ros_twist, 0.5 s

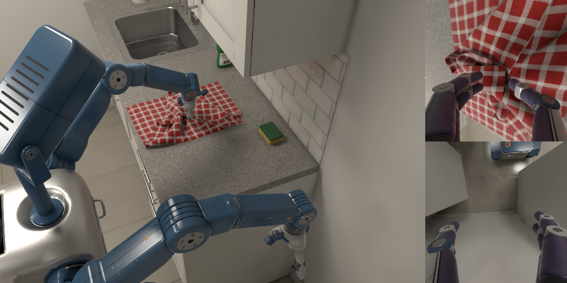R 659 -225 1015, 0 0 -100, 0 100 0, 126, tips 0 -75 146, 12 74 147, -12 74 147. L 613 540 972, 4 46 -89, 1 -89 -46, 44, tips 0 30 145, 12 -31 146, -12 -30 147. Camera 253 -686 2095, 25 65 -72, 93 -38 -2

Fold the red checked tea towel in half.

right_twist: {linear: {x: 0.000, y: 0.000, z: 0.000}, angular: {x: 0.00, y: 0.00, z: 0.00}}
right_gripper: {position: 0.126}
right_thumb: {thumb_x: 0.000, thumb_y: 0.000, thumb_z: 0.000}
right_index: {index_x: 0.000, index_y: 0.000, index_z: 0.000}
right_middle: {middle_x: 0.000, middle_y: 0.000, middle_z: 0.000}
left_twist: {linear: {x: -0.001, y: 0.002, z: -0.027}, angular: {x: 0.09, y: 0.01, z: 0.00}}
left_gripper: {position: 0.042}
left_thumb: {thumb_x: 0.000, thumb_y: 0.004, thumb_z: 0.002}
left_index: {index_x: 0.000, index_y: 0.000, index_z: 0.000}
left_middle: {middle_x: 0.000, middle_y: 0.000, middle_z: 0.000}
